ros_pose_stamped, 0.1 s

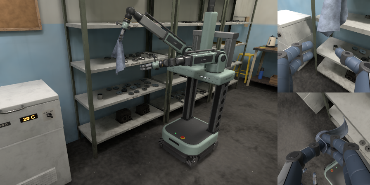R 687 -374 1247, 36 -11 -93, -61 -78 -14, 0, tips 0 -5 146, 12 4 148, -12 3 147. L 612 -159 1043, 51 -82 -25, -85 -53 0, 43, tips 0 31 145, 12 -29 146, -12 -29 146. Camera 1621 976 1442, -60 -70 -38, -77 64 2
right_pose: {position: {x: 0.6872, y: -0.3738, z: 1.2468}, orientation: {x: -0.925, y: 0.329, z: -0.192, w: 0.008}}
right_gripper: {position: 0.0000}
right_thumb: {thumb_x: 0.0000, thumb_y: -0.0051, thumb_z: 0.1457}
right_index: {index_x: 0.0115, index_y: 0.0040, index_z: 0.1480}
right_middle: {middle_x: -0.0115, middle_y: 0.0033, middle_z: 0.1467}
left_pose: {position: {x: 0.6125, y: -0.1586, z: 1.0434}, orientation: {x: 0.689, y: -0.385, z: 0.537, w: 0.298}}
left_gripper: {position: 0.0430}
left_thumb: {thumb_x: 0.0000, thumb_y: 0.0309, thumb_z: 0.1453}
left_index: {index_x: 0.0115, index_y: -0.0291, index_z: 0.1461}
left_middle: {middle_x: -0.0115, middle_y: -0.0291, middle_z: 0.1461}

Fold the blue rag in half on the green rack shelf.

right_pose: {position: {x: 0.6872, y: -0.3735, z: 1.2467}, orientation: {x: -0.925, y: 0.329, z: -0.192, w: 0.008}}
right_thumb: {thumb_x: 0.0000, thumb_y: 0.0086, thumb_z: 0.1390}
right_index: {index_x: 0.0115, index_y: -0.0099, index_z: 0.1415}
right_middle: {middle_x: -0.0115, middle_y: -0.0063, middle_z: 0.1420}
left_gripper: {position: 0.0435}
left_thumb: {thumb_x: 0.0000, thumb_y: 0.0312, thumb_z: 0.1453}
left_index: {index_x: 0.0115, index_y: -0.0295, index_z: 0.1462}
left_middle: {middle_x: -0.0115, middle_y: -0.0295, middle_z: 0.1462}
